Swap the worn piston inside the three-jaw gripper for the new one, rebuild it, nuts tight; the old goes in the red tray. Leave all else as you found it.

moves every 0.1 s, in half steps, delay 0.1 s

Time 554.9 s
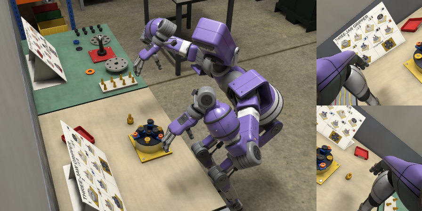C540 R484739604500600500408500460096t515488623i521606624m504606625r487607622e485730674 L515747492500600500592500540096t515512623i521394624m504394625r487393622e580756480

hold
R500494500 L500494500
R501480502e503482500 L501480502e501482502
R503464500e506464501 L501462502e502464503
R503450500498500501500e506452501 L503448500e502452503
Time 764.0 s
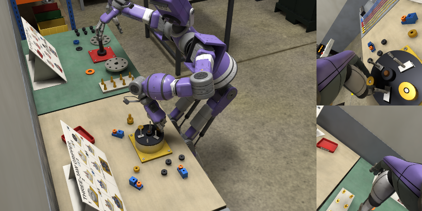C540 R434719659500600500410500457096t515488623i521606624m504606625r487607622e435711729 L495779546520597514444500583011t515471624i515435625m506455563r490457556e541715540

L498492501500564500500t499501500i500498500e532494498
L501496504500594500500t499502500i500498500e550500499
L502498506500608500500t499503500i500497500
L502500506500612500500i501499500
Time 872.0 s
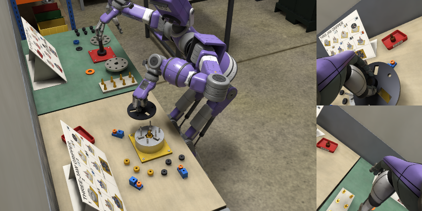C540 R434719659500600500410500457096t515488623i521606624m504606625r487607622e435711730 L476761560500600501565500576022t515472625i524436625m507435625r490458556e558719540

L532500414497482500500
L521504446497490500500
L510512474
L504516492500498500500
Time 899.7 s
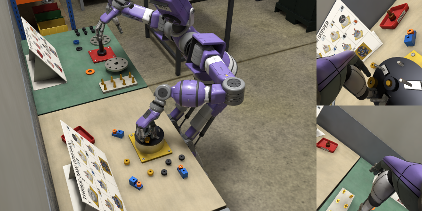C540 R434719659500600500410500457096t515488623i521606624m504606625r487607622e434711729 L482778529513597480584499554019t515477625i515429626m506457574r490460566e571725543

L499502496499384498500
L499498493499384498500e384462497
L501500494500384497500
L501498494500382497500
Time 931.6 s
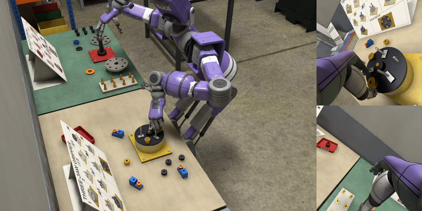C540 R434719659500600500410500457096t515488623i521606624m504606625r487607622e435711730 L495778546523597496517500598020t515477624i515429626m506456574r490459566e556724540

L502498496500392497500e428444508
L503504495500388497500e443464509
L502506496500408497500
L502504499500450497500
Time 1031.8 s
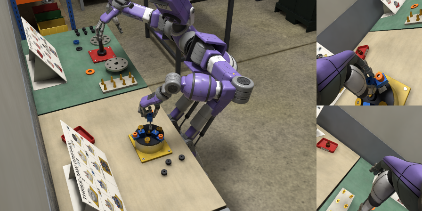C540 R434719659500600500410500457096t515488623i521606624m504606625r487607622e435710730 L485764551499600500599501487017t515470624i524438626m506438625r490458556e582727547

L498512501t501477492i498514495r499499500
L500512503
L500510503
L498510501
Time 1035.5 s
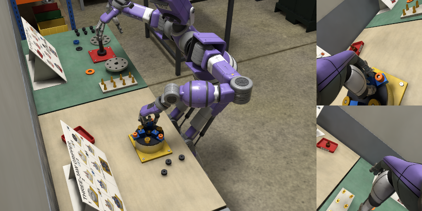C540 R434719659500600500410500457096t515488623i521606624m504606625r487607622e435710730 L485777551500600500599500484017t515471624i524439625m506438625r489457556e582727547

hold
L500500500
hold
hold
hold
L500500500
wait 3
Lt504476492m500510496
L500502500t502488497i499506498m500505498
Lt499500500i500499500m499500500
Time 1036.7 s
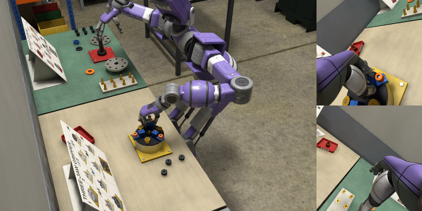C540 R434719659500600500410500457096t515488623i521606624m504606625r487607622e435710730 L485777551500600500599500485018t515471624i524439625m506438625r489457556e582727547

L500504500t500501500m500499500
Lt500501500i500498500m500498500
Lt500501500i500498500m500498500
Lt500503500i500497500m500497500
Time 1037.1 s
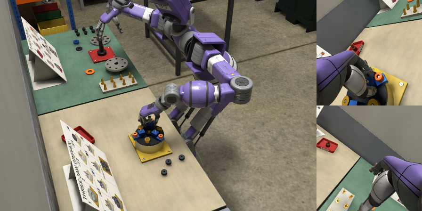C540 R434719659500600500410500457096t515488623i521606624m504606625r487607622e435710730 L485777551500600500599500485022t515473625i524437625m506436625r489457556e582727547

Lt500507500i500493500m500493500r500502504
Lt500505500r501503506
Lt501502500i500495500r501503507
Lm501498500r500501506
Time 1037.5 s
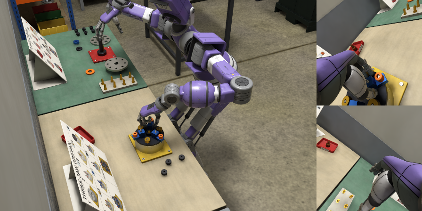C540 R434719659500600500410500457096t515488623i521606624m504606625r487607622e435710730 L485777551500600500599500485034t514479625i524430625m506431625r490460560e582727547

Lm501498500r500500504
L500500500m501497500
L500498500
L500496500m500497501r500500501
L500484500
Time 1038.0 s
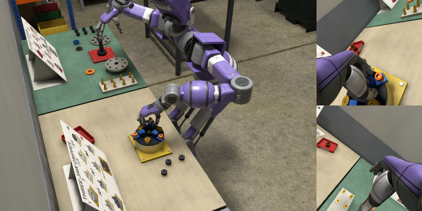C540 R434719659500600500410500457096t515488623i521606624m504606625r487607622e435710730 L485777551500600500599500485034t515478625i524429625m507429625r490460565e582727547

L500468500m500500501
L505456493m500501500
L509450483
L524456456
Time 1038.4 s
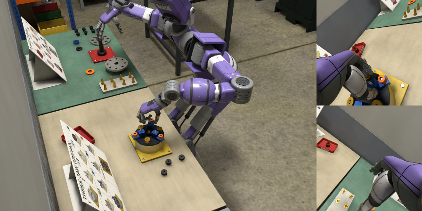C540 R434719659500600500410500457096t515488623i521606624m504606625r487607622e435710730 L485771551500600500599500485035t515478625i524429625m507428626r490460566e583727547

L541470422502498499500
L553486400
L558494393
L558508393499498498500e512510509
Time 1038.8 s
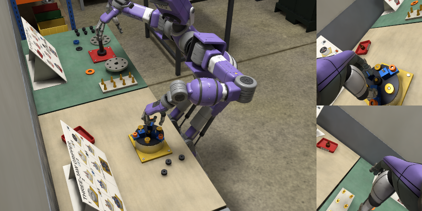C540 R434719659500600500410500457096t515488623i521606624m504606625r487607622e435710730 L492765537500600500599500486035t515478625i524429625m507428626r490460566e586728549

L554526397e504510505
L544556417499496498500
L529584447
L517590474
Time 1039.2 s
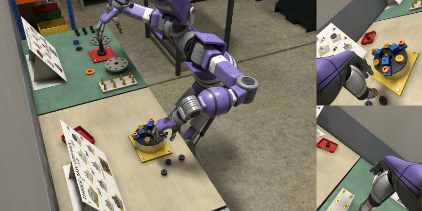C540 R434719659500600500410500457096t515488623i521606624m504606625r487607622e435710730 L503770517500600500599500487035t515478625i524429625m507428626r490460566e588729550

L506574488
L501546494
hold
hold
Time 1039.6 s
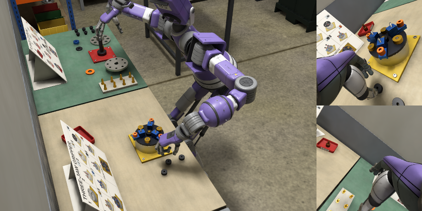C540 R434719659500600500410500457096t515488623i521606624m504606625r487607622e435710730 L506785513501600500599499488035t515478625i524429625m507428626r490460566e588729550

hold
L500502500
L499516498t500504500i499495500m500496500
L496534495
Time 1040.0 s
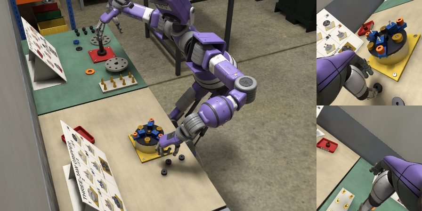C540 R434719659500600500410500457096t515488623i521606624m504606625r487607622e435710730 L506786513501600500599499488035t515478625i524428625m507428626r490460566e588729550

L498546494
L499548496t500502500i500499500
L502540499
L500528500
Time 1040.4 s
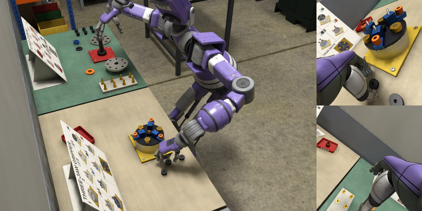C540 R434719659500600500410500457096t515488623i521606624m504606625r487607622e435710730 L505795512501600500599499488043t515482625i523424625m507424626r490460566e586729548

L500514500
hold
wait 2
Lt500494500i500505500m500506500
hold
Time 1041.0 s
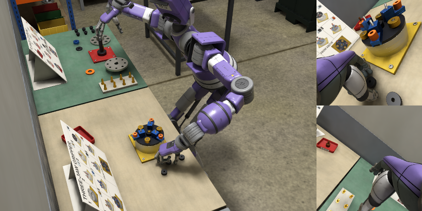C540 R434719659500600500410500457096t515488623i521606624m504606625r487607622e435710730 L505797512501600500599499488044t515482625i523424625m507424626r490460566e585729548

Lt500494500i500505500m500506500
Lt500495500i500505500m500506500
Lt500496500i500505500m500506500
Lt500495500i500505500m500506500
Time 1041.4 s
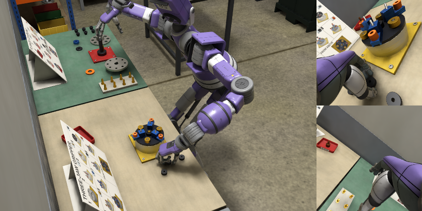C540 R434719659500600500410500457096t515488623i521606624m504606625r487607622e435710730 L505797512501600500599499488030t515476625i523430625m507431626r490460566e585729548

Lt500495500i500505500m500506500
Lt499500500i500505500m500501500
Li500505500
Lt500492498i500502499m499505498
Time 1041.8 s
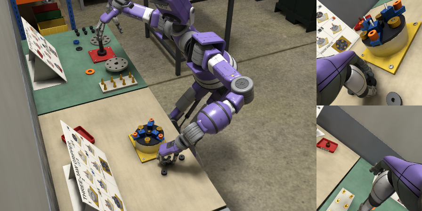C540 R434719659500600500410500457096t515488623i521606624m504606625r487607622e435710730 L505797512501600500599499488023t515473625i524435626m507436626r490460566e585729548

Lt502481495i499505498m499509496r500500497
Lt503478493i499506497m499510496
Lt502480494i499508498r500500497
L500492500m500510496r500500497
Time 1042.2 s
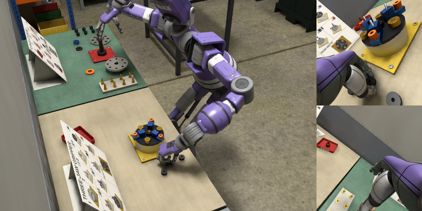C540 R434719659500600500410500457096t515488623i521606624m504606625r487607622e435710730 L505797512501600500599499488020t515471624i524436625m506437626r490460564e585729548

L498480501t501482495
L498462501501490502500i498509497r500500497
L499444498500474500500e525508516
L496424501500452500500i498508497r500499497
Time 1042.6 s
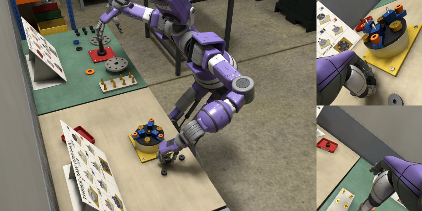C540 R434719659500600500410500457096t515488623i521606624m504606625r487607622e435710730 L505794512501600500599499490019t516471624i524436625m506437626r490460561e586729549

L488406504500432500500t502479493i499509497m500511495r500499497
L481400512500420500500t502475491i498511496m500513494
L469410522500414500500t502474490i498512496r500499498
L461424531500414500500
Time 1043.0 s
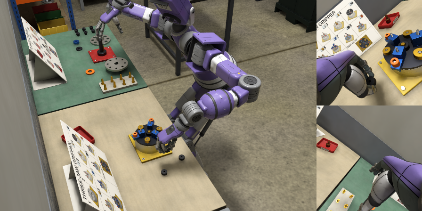C540 R434719659500600500410500457096t515488623i521606624m504606625r487607622e435710730 L503776513501600500595499533019t516471624i524437625m507437625r490459557e592729552

L447444542500412500500r500498499
L434468555500410500500
L422486566500410500500
Re501500502 L413496571500410500500e342466451
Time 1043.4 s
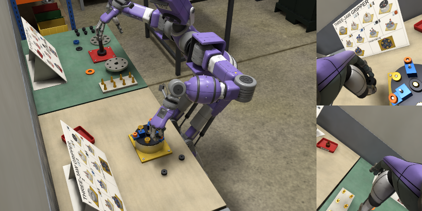C540 R434719659500600500410500457096t515488623i521606624m504606625r487607622e435710730 L493764521500600500559499581019t516471624i524437625m507437625r490457556e583726547

L418502567500420500500e339464466
L433504557499440498500
L457512542500464497500
L480518520502484499500
